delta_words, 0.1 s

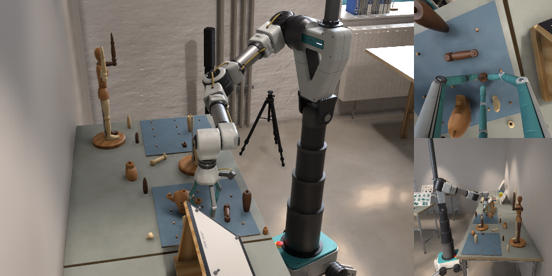R -3 1014 1345, 0 100 0, -63 0 -78, 27, tips 0 -22 199, 17 10 198, -17 9 198. Base. Camera 1050, 0 47 88, 100 0 0

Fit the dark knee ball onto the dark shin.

R down 16 tipaway 0 open 10t500497501i505502502m495503502 B500500500
